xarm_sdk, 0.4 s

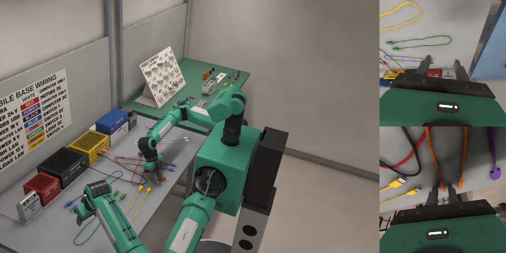R 381 -26 16, -40 9 -91, -22 -97 0, 25. L 457 449 174, 38 -14 -91, 34 94 0, 60. Base. Camera -152 1166 1178, 27 -80 -53, -92 -37 9
right.set_servo_cartesian([381.2, -26.5, 16.3, -179.9, 24.5, -12.9])
right.set_gripper_position(196)
left.set_servo_cartesian([457.5, 449.1, 174.2, 180.0, 24.0, 159.9])
left.set_gripper_position(463)
base.move(0.0, 0.0, 0.0)

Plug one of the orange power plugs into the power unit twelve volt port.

right.set_servo_cartesian([381.6, -26.5, 15.6, -179.9, 24.5, -12.9])
right.set_gripper_position(2)
left.set_servo_cartesian([457.3, 449.2, 174.2, 179.9, 24.0, 159.9])
